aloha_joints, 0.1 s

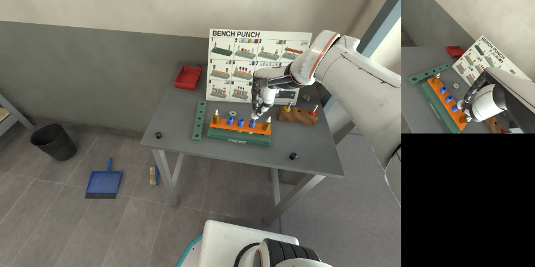R joints 1 -18 122 8 49 -47, 515 67 154, 2 1 -100, 93 38 2, 0, tips 21 52 176, 23 80 178, 9 64 89, -15 61 79, -31 60 72. Torso joints 376. Base. Camera 15 171 597, 62 12 -78, 19 -98 0
[0.016, -0.315, 2.133, 0.147, 0.855, -0.826, 0.00, 0.021, 0.052, 0.176, 0.023, 0.080, 0.178, 0.009, 0.064, 0.089, -0.015, 0.061, 0.079, -0.031, 0.060, 0.072, 0.376, 0.000, 0.000, 0.000]

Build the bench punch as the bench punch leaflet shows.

[0.015, -0.311, 2.149, 0.160, 0.832, -0.828, 0.00, 0.023, 0.062, 0.173, 0.024, 0.071, 0.175, 0.009, 0.064, 0.089, -0.015, 0.061, 0.079, -0.031, 0.060, 0.072, 0.376, 0.000, 0.000, 0.000]
